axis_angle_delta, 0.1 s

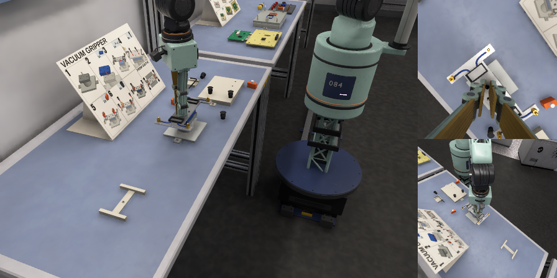R 766 -490 105, 0 0 -100, -71 -71 0, 9. Base. Camera 1628 -59 682, -75 -29 -59, -36 93 0

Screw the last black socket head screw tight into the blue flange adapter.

position: -0.1 0.0 0.0; rotation: 0.00 0.00 -1.00 3.5; gripper: 0.0
base: 0.0 0.0 0.0
